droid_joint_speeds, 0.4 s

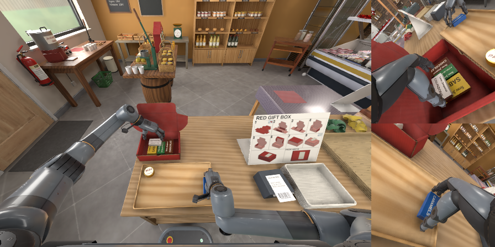R joints 16 56 -83 127 -18 -75 100, 345 -113 850, 1 0 -100, 100 -7 1, 92, tips 17 -8 124, 29 101 125, 6 101 125, -13 40 67. L joints 41 40 -37 51 -85 75 89, 599 197 911, 0 0 -100, -3 100 0, 90, tips 17 6 123, 28 -100 124, 6 -100 124, -13 -40 67. Torso joints 764. Base. Head 0 46. Camera 131 0 1520, 70 0 -72, 0 -100 0

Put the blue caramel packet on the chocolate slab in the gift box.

[-0.01, -0.03, -0.01, -0.07, -0.02, 0.03, 0.01, 0.04, 0.000, 0.000, 0.000, 0.000, 0.000, 0.000, 0.000, 0.000, 0.000, 0.000, 0.000, 0.000, -0.01, 0.10, 0.01, 0.18, 0.02, 0.09, 0.07, 0.06, 0.000, 0.000, 0.000, 0.000, 0.000, 0.000, 0.000, 0.000, 0.000, 0.000, 0.000, 0.000, 0.000, 0.000, 0.000, 0.000, 0.00, 0.00]
